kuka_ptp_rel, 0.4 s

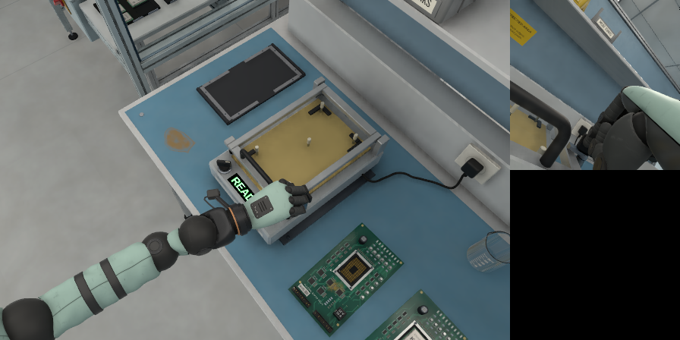R joints 2 22 69 12 -4 0, 724 -75 155, 75 -18 -64, 62 -16 77, 0, tips 21 44 80, 20 44 123, 5 44 74, -11 41 66, -27 37 59. Torso joints 405. Camera 459 -300 933, 26 38 -89, 80 -60 -3

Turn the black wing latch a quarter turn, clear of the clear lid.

PTP_REL {A1 0.20, A2 2.51, A3 -4.04, A4 -0.22, A5 1.51, A6 0.29}
SET_index({index_x -0.1, index_y 1.9, index_z 0.5})
